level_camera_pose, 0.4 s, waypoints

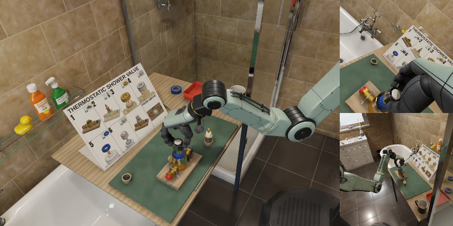R -31 700 651, 0 100 0, -91 0 41, 33, tips 20 29 148, 31 81 150, 8 82 150, -14 52 67. Camera 1691, -6 65 76, 100 9 0
R492675413500600500409500541033t500500500i500500500m500500500r500500500

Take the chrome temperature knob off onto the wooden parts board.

R476679387500600500409500541019t502518496i498491498m500492497
